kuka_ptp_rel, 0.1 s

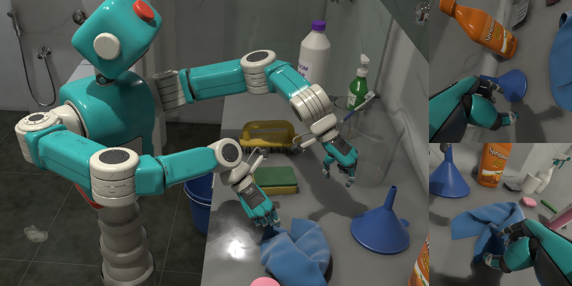R joints 101 -5 -98 79 -126 68 -62, 406 143 47, 10 44 -89, 97 -25 -1, 19, tips 10 11 82, 9 50 83, 4 29 49, -7 26 43, -14 26 39. L joints 120 51 -106 78 76 -71 42, 460 265 115, -3 9 -100, -97 -25 0, 20, tips 10 -10 82, 10 -52 83, 4 -29 48, -7 -27 44, -14 -26 39. Torso joints 322. Camera 789 -336 654, -62 53 -58, 65 76 1

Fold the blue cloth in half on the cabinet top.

R: PTP_REL {A1 -1.00, A2 -0.87, A3 1.16, A4 -1.59, A5 -0.95, A6 0.19, A7 -1.17}
R: GRIP(18.9)
L: PTP_REL {A1 0.29, A2 -0.23, A3 0.02, A4 -0.29, A5 0.14, A6 -0.40, A7 0.15}
L: GRIP(20.7)
SET_torso({t1 -1.6})
